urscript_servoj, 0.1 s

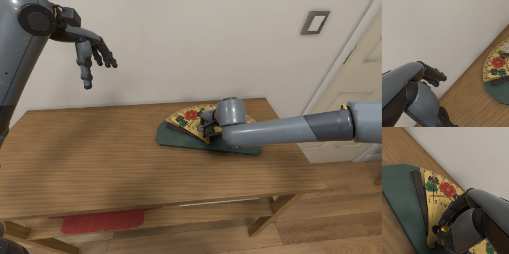R joints 90 49 -104 110 44 -44 81, 586 12 77, 3 0 -100, 90 42 2, 8, tips 18 34 122, 25 58 123, 6 60 124, -13 42 57. L joints 34 63 6 125 65 -108 38, 516 319 345, 0 0 -100, -100 0 0, 96, tips 17 13 122, 29 -106 123, 6 -107 125, -18 -107 121. Torso joints 628. Base. Head 8 45. Camera 131 12 564, 70 10 -71, 14 -99 0
servoj([1.5720, 0.8512, -1.8153, 1.9164, 0.7631, -0.7751, 1.4121]) # right
rq_move(233) # right
set_thumb([0.018, 0.034, 0.122]) # right
set_index([0.025, 0.058, 0.123]) # right
set_middle([0.006, 0.060, 0.124]) # right
set_ring([-0.013, 0.042, 0.057]) # right
servoj([0.5996, 1.0992, 0.1112, 2.1810, 1.1380, -1.8914, 0.6590]) # left
rq_move(0) # left
set_thumb([0.017, 0.013, 0.122]) # left
set_index([0.029, -0.106, 0.123]) # left
set_middle([0.006, -0.107, 0.125]) # left
set_ring([-0.018, -0.107, 0.121]) # left
set_torso([0.628])
set_base([0.000, 0.000, 0.0000])
set_head([0.1450, 0.7914])

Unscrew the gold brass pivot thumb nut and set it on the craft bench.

servoj([1.5729, 0.8549, -1.8176, 1.9144, 0.7684, -0.7567, 1.3894]) # right
rq_move(255) # right
set_thumb([0.019, 0.060, 0.111]) # right
set_index([0.024, 0.046, 0.119]) # right
set_middle([0.006, 0.044, 0.116]) # right
set_ring([-0.013, 0.043, 0.056]) # right
set_base([0.000, 0.000, -0.0003])
